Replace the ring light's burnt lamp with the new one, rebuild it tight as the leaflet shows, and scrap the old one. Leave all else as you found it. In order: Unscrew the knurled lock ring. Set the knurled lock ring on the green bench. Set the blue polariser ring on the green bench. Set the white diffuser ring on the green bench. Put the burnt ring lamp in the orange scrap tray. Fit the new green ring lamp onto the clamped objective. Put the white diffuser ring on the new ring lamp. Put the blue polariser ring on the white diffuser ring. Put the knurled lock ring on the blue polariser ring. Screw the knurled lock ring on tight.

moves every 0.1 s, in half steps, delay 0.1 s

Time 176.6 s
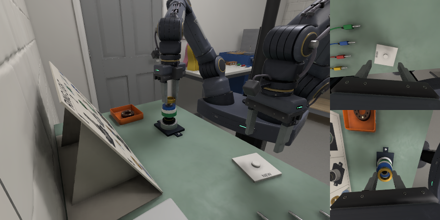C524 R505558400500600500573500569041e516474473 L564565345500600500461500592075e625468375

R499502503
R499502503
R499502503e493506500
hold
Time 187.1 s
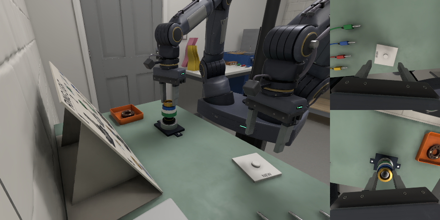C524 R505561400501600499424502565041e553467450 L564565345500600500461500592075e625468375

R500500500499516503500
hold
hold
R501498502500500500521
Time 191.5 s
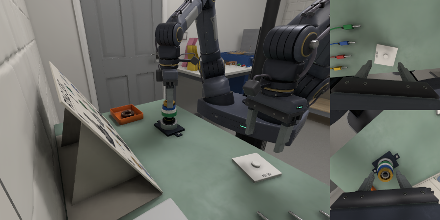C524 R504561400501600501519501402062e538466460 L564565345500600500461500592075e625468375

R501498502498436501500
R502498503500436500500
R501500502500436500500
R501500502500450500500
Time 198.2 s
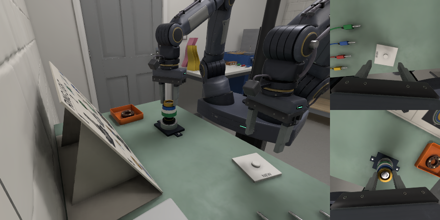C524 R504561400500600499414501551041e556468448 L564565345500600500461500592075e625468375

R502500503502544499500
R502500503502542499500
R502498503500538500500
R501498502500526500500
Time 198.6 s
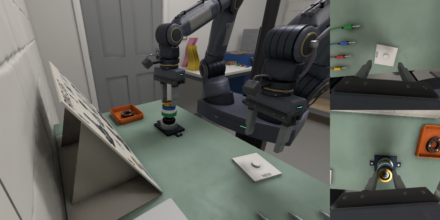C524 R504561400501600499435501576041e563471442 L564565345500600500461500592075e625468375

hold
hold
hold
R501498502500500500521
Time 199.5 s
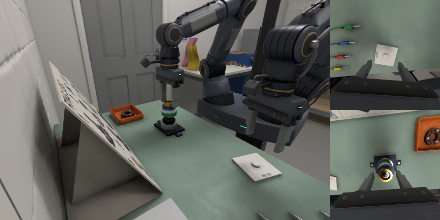C524 R505561400501600499444502583062e569475435 L564565345500600500461500592075e625468375

hold
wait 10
R499500503500488500500
R499500503500464500500
R501498502500444500500
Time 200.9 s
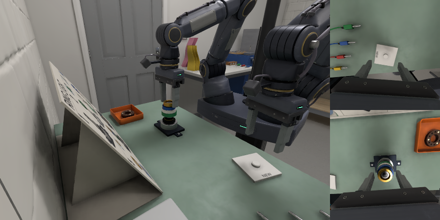C524 R504561400501600499439501579062e569475436 L564565345500600500461500592075e625468375

R502498503498436501500
R502498503498434501500
R501498504500434500500
R499498503500434500500
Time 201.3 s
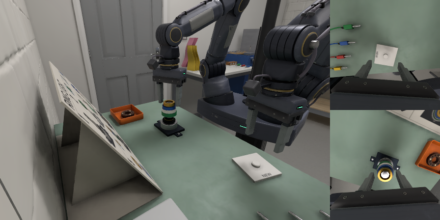C524 R505561400501600499411501545062e565472440 L564565345500600500461500592075e625468375

R499500503500436500500
R501500502500434500500
R501498502500434500500
R501498502497434499500
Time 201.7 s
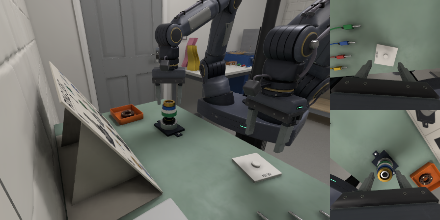C524 R504561400501600500400501500062e560470444 L564565345500600500461500592075e625468375

R502498503497434499500
R502500503500436500500
R503498501501436502500
R500498500500436500500
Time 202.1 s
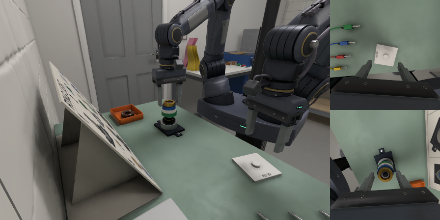C524 R505561400501600500411501455062e555468448 L564565345500600500461500592075e625468375

R501498502500436500500
R499500503500436500500
R502500503500436500500
R501498502500436500500
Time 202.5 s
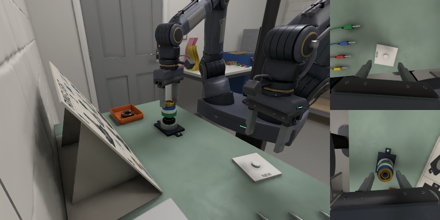C524 R504561400501600501440501420062e551467451 L564565345500600500461500592075e625468375

R501498502500434500500
R501498502500434500500
R501498502497434499500
R501498502497436499500
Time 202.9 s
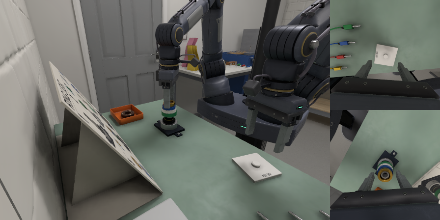C524 R505561400501600501483501401062e547466454 L564565345500600500461500592075e625468375

R499500503500436500500
R499500503501436502500
R499498503500436500500
R501498502500436500500
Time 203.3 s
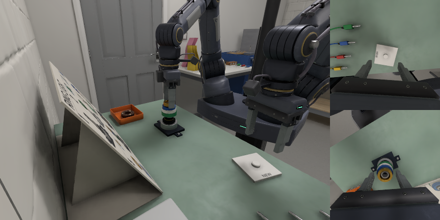C524 R504561400500600501534501406062e542466458 L564565345500600500461500592075e625468375

R501498502500446500500
R501500502500470500500
hold
R501498504
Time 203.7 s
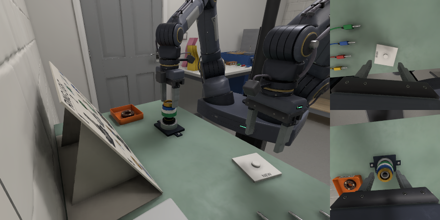C524 R504561400500600501556501417062e540466459 L564565345500600500461500592075e625468375

hold
hold
R501500502
hold
hold
hold
R501498502500500500495
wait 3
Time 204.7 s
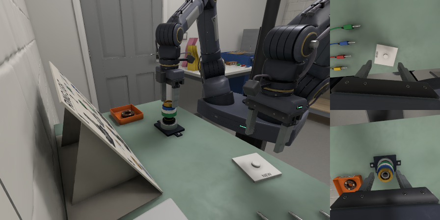C524 R504561400500600501556501417062e540466459 L564565345500600500461500592075e625468375

hold
R501500502498500501495
hold
R501498502500500500495
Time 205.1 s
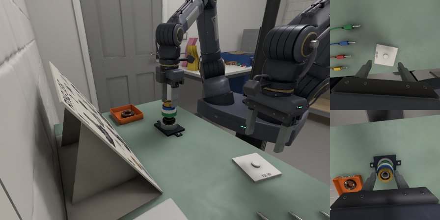C524 R504561400500600501556501417052e540466459 L564565345500600500461500592075e625468375

hold
R501498502500500500495
hold
R502500503500500500495
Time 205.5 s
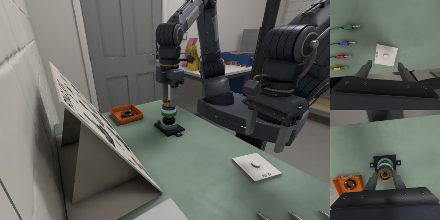C524 R504561400500600501556501417042e540466459 L564565345500600500461500592075e625468375

hold
hold
hold
R501498502500500500495
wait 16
R501498502500516500500
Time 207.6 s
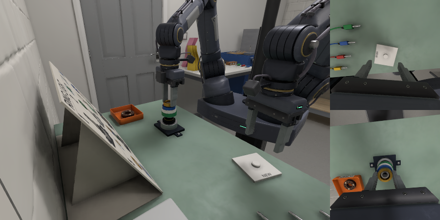C524 R504561400500600501556500417041e540466459 L564565345500600500461500592075e625468375

R501498502500546500500
R501498502500572500500
R501498502500584500500
R501498502500586500500
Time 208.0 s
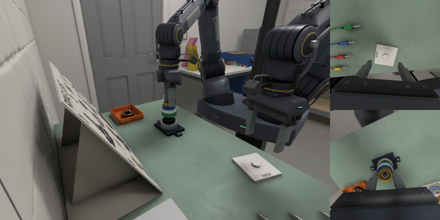C524 R504561400500600501524500403041e542466458 L564565345500600500461500592075e625468375

R501498502500586500500
R501498502500584500500
R501498502502584499500
R501498502502584499500
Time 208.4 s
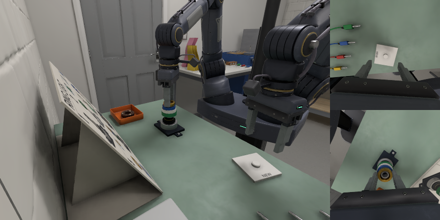C524 R504561400501600500465501406041e546466455 L564565345500600500461500592075e625468375

R501500502502584499500
R501500502500586500500
R502500503500584500500
R502500503502584499500
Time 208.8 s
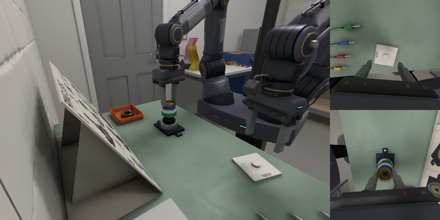C524 R504561400501600500414501449041e552467451 L564565345500600500461500592075e625468375

R502500503502582499500
R501500502502584499500
R501500502502586499500
R501500502500586500500
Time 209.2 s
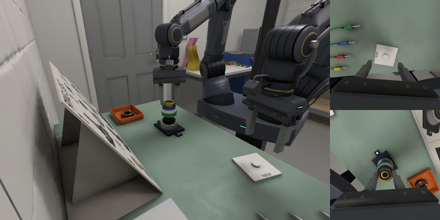C524 R504561400501600500400501506041e558469446 L564565345500600500461500592075e625468375

R501498502500584500500
R501498502500582500500
R501498502500578500500
R502500503500574500500
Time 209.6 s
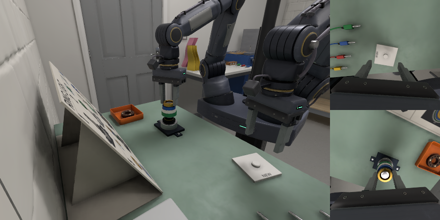C524 R504561400501600499420501560041e563471441 L564565345500600500461500592075e625468375

R501500504502570499500
R501498502500546500500
R501498502500518500500
hold
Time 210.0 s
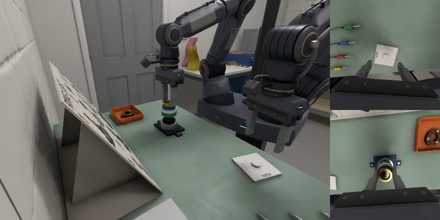C524 R504561400501600499444502583041e568474436 L564565345500600500461500592075e625468375

hold
R501498502500500500521
hold
hold
hold
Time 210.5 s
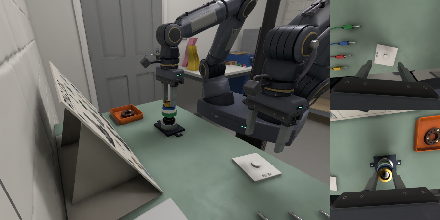C524 R504561400501600499444502583041e569475435 L564565345500600500461500592075e625468375

hold
hold
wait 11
R499500503500486500500
R499500503500462500500
